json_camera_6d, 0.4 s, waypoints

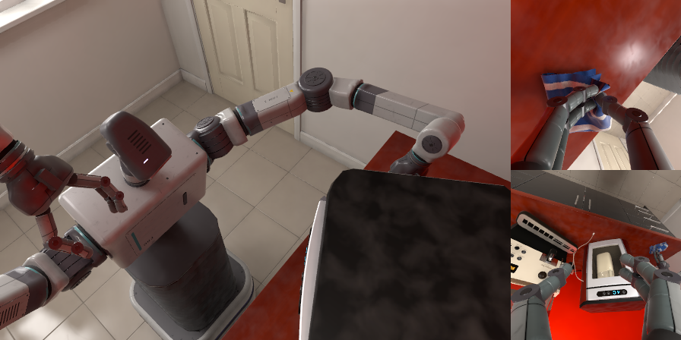R -253 93 603, 55 65 53, 36 -76 55, 69, tips 0 -44 146, 12 43 146, -12 43 147. L 378 63 1050, -22 59 78, -97 -19 -13, 0, tips 0 7 147, 12 -4 147, -12 -6 148. Camera 1868, -9 -62 -78
{"right": {"position": [-0.253, 0.093, 0.603], "rotation": [-0.758, 0.111, 0.642, 0.356, -0.755, 0.551], "gripper": 0.069, "thumb": [0.000, -0.044, 0.146], "index": [0.012, 0.043, 0.146], "middle": [-0.012, 0.043, 0.147]}, "left": {"position": [0.378, 0.063, 1.050], "rotation": [-0.068, 0.788, -0.613, -0.974, -0.186, -0.132], "gripper": 0.000, "thumb": [0.000, 0.007, 0.147], "index": [0.012, -0.004, 0.147], "middle": [-0.012, -0.006, 0.148]}}

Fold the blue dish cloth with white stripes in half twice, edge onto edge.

{"right": {"position": [-0.253, 0.094, 0.603], "rotation": [-0.758, 0.111, 0.643, 0.356, -0.755, 0.550], "gripper": 0.069, "thumb": [0.000, -0.044, 0.146], "index": [0.012, 0.043, 0.146], "middle": [-0.012, 0.043, 0.147]}, "left": {"position": [0.371, 0.068, 1.056], "rotation": [-0.067, 0.787, -0.613, -0.973, -0.186, -0.133], "gripper": 0.000, "thumb": [0.000, -0.023, 0.128], "index": [0.012, 0.018, 0.135], "middle": [-0.012, 0.016, 0.135]}}
